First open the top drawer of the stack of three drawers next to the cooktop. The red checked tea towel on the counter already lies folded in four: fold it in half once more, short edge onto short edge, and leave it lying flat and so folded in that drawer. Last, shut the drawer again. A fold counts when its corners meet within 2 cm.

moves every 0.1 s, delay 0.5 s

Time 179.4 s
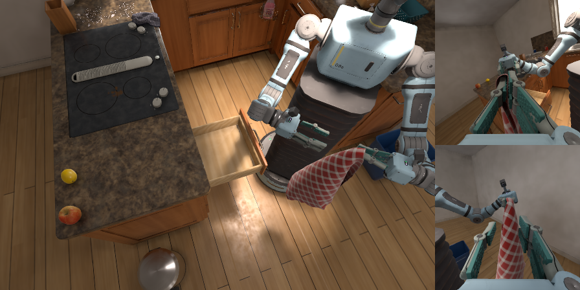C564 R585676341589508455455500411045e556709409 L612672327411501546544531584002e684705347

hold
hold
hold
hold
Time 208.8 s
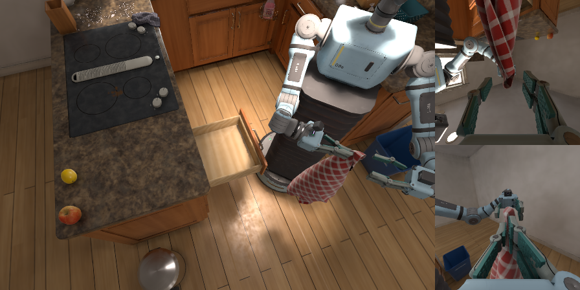C564 R603677329589508455454506411004e573707399 L627679316411510544456500410060e692698343

hold
hold
hold
hold
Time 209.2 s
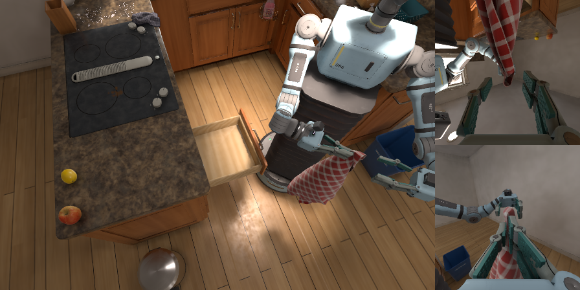C564 R603677329589508455454506411004e573707399 L630679315411510544456500410060e693697342

hold
hold
hold
hold
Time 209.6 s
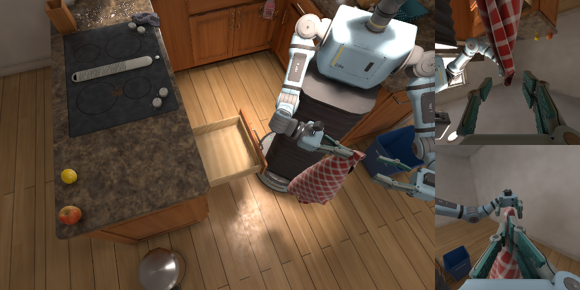C564 R603677329589508455455506411004e573707399 L629679315411510544455500410060e693697342

hold
hold
hold
hold
